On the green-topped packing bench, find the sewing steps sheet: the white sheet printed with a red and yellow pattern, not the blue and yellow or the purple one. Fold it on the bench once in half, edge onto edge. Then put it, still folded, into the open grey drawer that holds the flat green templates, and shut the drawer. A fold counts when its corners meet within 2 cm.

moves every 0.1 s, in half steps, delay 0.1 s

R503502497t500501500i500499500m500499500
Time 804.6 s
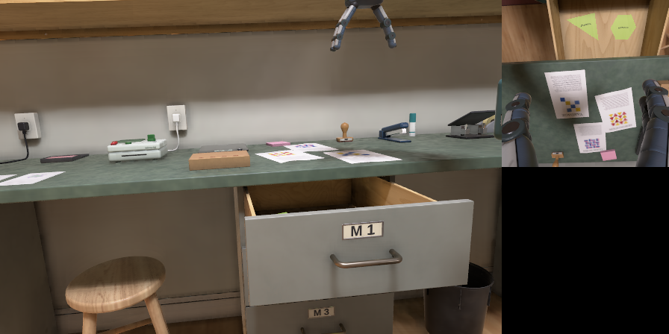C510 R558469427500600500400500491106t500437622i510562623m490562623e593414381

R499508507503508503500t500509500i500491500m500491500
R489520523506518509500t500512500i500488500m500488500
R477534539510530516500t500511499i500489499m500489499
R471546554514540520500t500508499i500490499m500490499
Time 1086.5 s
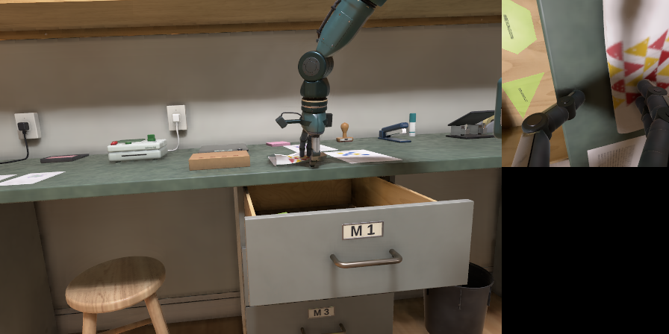C510 R532534443498598521492479597051t500492622i510557623m490559623e567444401

hold
hold
hold
R503502500494500500500
R503502500489502500500
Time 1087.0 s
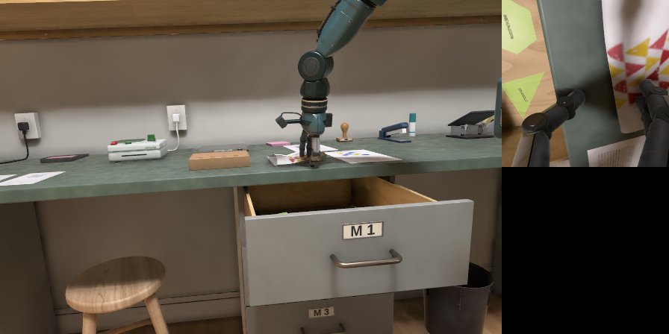C510 R532534443498598521492479597052t500492622i510559623m490559623e567444401

R503502500487504499500
R503502500487502499500
R503502500487502499500
R501502499487502499500
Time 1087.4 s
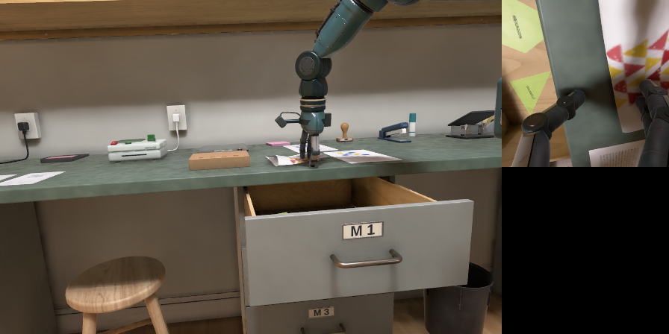C510 R532535443499599512493488599052t500493622i510559623m490559623e567447403

R501502499489502500500
R503502500493502501500
hold
Rt500500499
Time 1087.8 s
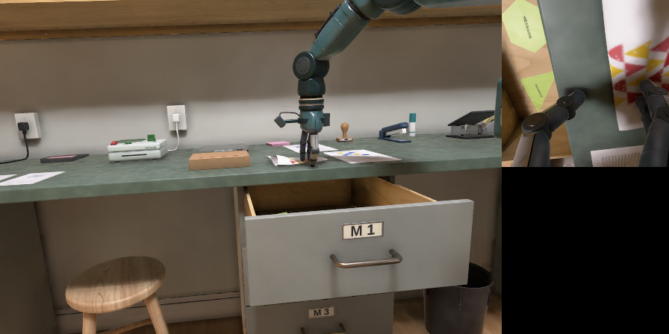C510 R532535443499600504495496600052t500493622i510559623m490559623e568450405

R501500499500500500500
Rt500501499
Rt500500501
Rt500499501
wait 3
Ri500493500m500493500
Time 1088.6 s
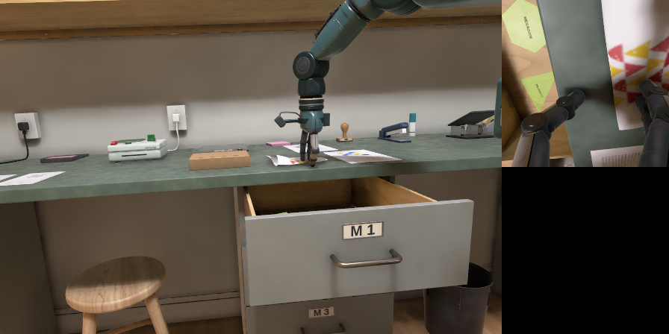C510 R532535443499600504495496600052t500492622i510559623m490559623e568450405

Ri500483503m500482503
Ri500483503m500479503
Ri500484501m500480501
Ri500489499m500486499
